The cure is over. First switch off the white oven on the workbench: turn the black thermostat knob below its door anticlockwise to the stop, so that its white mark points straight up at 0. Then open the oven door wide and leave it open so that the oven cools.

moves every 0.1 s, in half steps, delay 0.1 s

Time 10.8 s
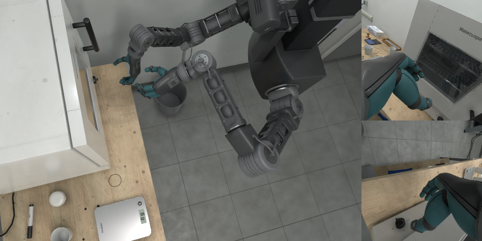C574 R464791383423564501547558433059t515510624i521584626m504584625r488585622e545797438 L491733352425555536543500590052t515487624i521420625m504419625r488419621e583717280

R484530506482498520500e516542550 L464486540
R476548512473496530500e527560576 L445478564499502502500
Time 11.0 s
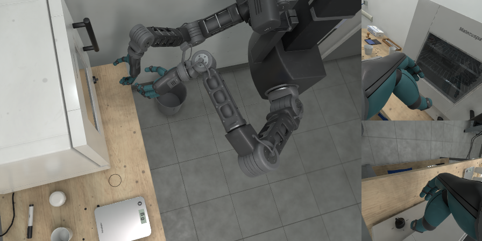C574 R463792383422562499546557432059t515510624i521584626m504584625r488585622e545798439 L490732353425555536543500590052t515487624i521420625m504419625r488419621e582716281

R472556513468496535500e537564587 L436474576501504502500
R468562510465494538500e543560593 L429472580
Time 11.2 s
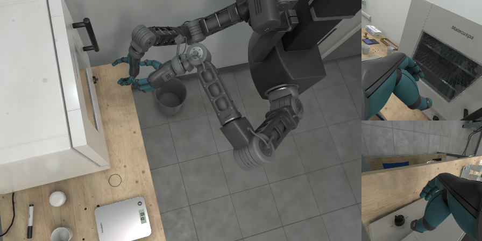C574 R461796384416554494541556428059t515510624i521584626m504584625r488585622e547804446 L485730359425555536543500590052t515487624i521420625m504419625r488419621e578714287

R464562509464494540500e547552585 L426474582501502502500
R461562508464494542500e551548564 L424478581501502504500
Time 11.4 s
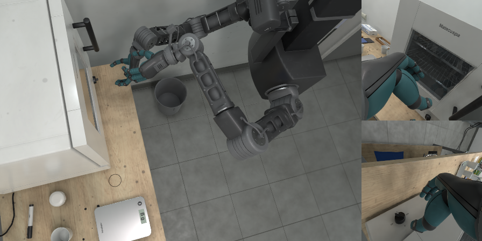C574 R457801385410542487535551422059t515510624i521584626m504584625r488585622e552810455 L478727367425555537544499590052t515487624i521420625m504419625r488419621e572713295

R455562506464494542500e548544536 L422484581
R438558500465494538500 L420494576499502504500
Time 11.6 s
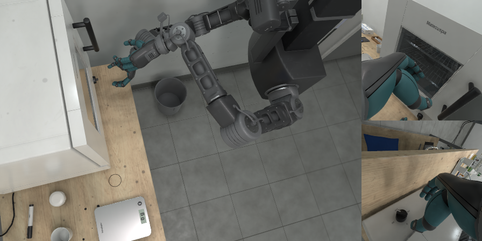C574 R452808385405523480529545415059t515510624i521584626m504584625r488585622e559817463 L468725377425554538545499589052t515487624i521420625m504419625r488419621e565713310

R421550495470494533500e491492502 L419504569
R425530494482498522500e469472498 L435510549
